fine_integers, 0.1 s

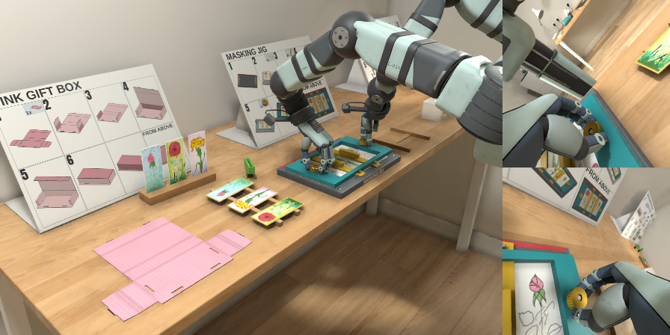R 474 -122 45, 0 0 -100, 57 -82 0, 19, tips 6 23 103, 20 56 105, 6 53 104, -8 36 47. L 476 119 45, 0 0 -100, 100 8 0, 19, tips 20 -24 104, 20 -56 105, 5 -56 105, -9 -36 46. Base. Camera -112 981 531, 62 -66 -43, -73 -68 0
47362,-12233,4488,29958,9326,40,1874,608,2313,10324,1959,5569,10537,583,5325,10443,-821,3614,4686,47594,11878,4518,21285,23075,28,1945,2050,-2362,10396,2005,-5563,10534,459,-5570,10479,-907,-3614,4647,0,0,0

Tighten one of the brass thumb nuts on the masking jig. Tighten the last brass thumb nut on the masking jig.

47351,-11862,4563,31060,4389,18,117,2054,4359,9733,1781,4399,10185,483,4525,10143,-819,3618,4679,47565,11762,4465,24715,19356,8,202,1058,-4828,9403,1823,-4259,10134,504,-4565,10091,-910,-3617,4640,-2,4,5
